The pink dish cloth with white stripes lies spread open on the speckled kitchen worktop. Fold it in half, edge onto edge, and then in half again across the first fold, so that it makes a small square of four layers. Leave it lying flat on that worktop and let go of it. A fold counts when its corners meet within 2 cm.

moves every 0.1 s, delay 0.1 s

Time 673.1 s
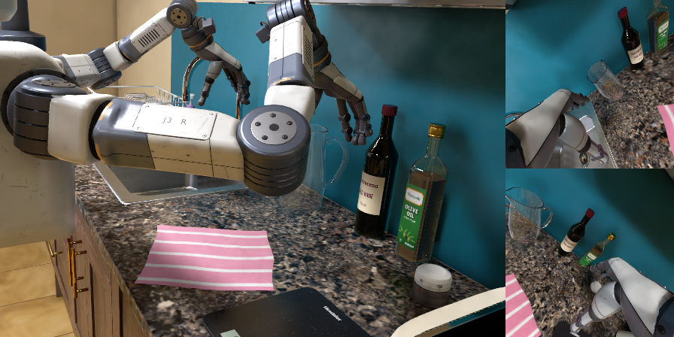C518 R535544447500600500587500550096t515488623i521606624m504606625r487607622l472604602e508532376 L486544526499600500413499450096t515512623i521394624m504394625r487393622l472396602e410532534

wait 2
R500501500
Re500498498 L500501500e498497500
Re499495497 Le496495500
hold
Re499494496 Le494492500
Re499492495 Le494491500
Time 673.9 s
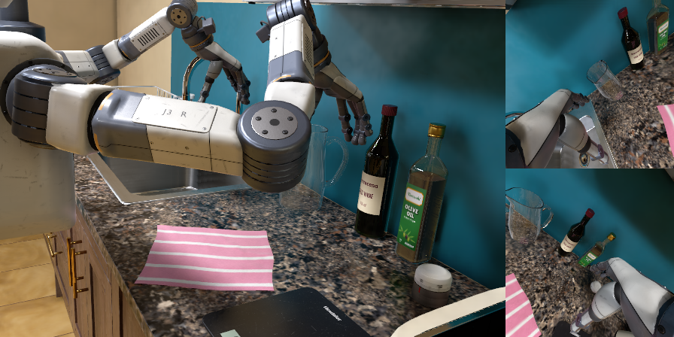C518 R535544447500600500587500550096t515488623i521606624m504606625r487607622l472604602e508530375 L486545526499600500413499450096t515512623i521394624m504394625r487393622l472396602e409529534

Re498490494 Le493489500
Re498490494 Le493489500
Re498489494 Le493488500
R500501500e498489494 Le493488500
Re498489495 Le494487500
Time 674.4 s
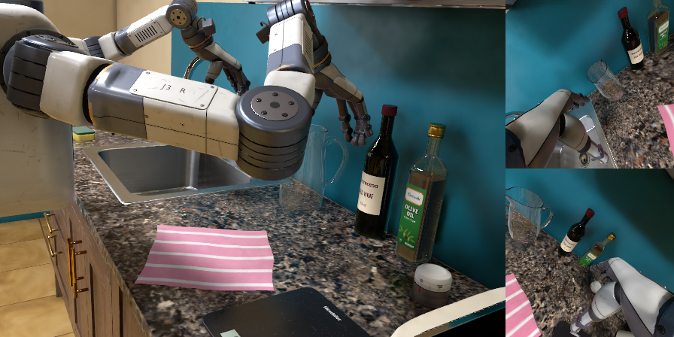C518 R535544447500600500586500550096t515488623i521606624m504606625r487607622l472604602e506524371 L486545526499600500413499450096t515512623i521394624m504394625r487393622l472396602e405523534

Re498490496 Le495488500
Re498491497 Le496490499
Re497490496 Le496489499
Re497488496 Le495487499
R500500500e497487496 Le495486499
